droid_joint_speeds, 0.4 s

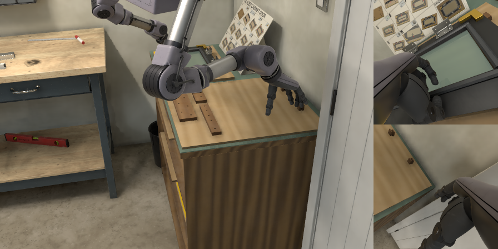R joints -42 14 136 0 -58 8, 257 -318 172, -1 -10 -100, 100 5 -2, 96, tips 15 -12 123, 26 105 124, 5 106 125, -16 106 122, -40 102 103. L joints -26 43 88 51 -26 -12, 316 523 36, 0 0 -100, -100 8 0, 11, tips 15 -28 108, 22 -65 110, 5 -43 72, -11 -41 64, -27 -38 58. Torso joints 678. Base. Camera -613 -1240 843, 42 76 -51, 86 -50 -4

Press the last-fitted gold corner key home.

[0.00, -0.01, 0.00, 0.00, 0.00, -0.01, 0.00, 0.000, 0.000, 0.000, 0.000, 0.000, 0.000, 0.000, 0.000, 0.000, 0.000, 0.000, 0.000, 0.000, 0.000, 0.000, -0.12, 0.12, 0.16, -0.11, 0.02, 0.25, 0.84, 0.000, 0.005, 0.000, 0.002, -0.006, 0.000, 0.000, 0.000, 0.003, 0.000, 0.000, 0.000, 0.001, 0.002, 0.003, 0.000, 0.000, 0.000, 0.000]
